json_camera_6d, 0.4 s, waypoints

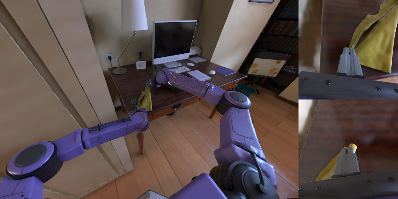R -3 -116 760, -46 9 88, 80 -39 46, 2. L -80 66 668, -18 -19 97, 98 -13 16, 2. Camera 503, 0 -76 -65
{"right": {"position": [-0.003, -0.116, 0.760], "rotation": [-0.384, -0.917, -0.106, 0.801, -0.388, 0.456], "gripper": 0.002}, "left": {"position": [-0.080, 0.066, 0.668], "rotation": [-0.095, -0.973, -0.210, 0.979, -0.130, 0.157], "gripper": 0.002}}

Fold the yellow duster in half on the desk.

{"right": {"position": [0.012, -0.099, 0.775], "rotation": [-0.363, -0.927, -0.095, 0.824, -0.367, 0.431], "gripper": 0.005}, "left": {"position": [-0.080, 0.067, 0.669], "rotation": [-0.095, -0.974, -0.206, 0.979, -0.129, 0.157], "gripper": 0.000}}
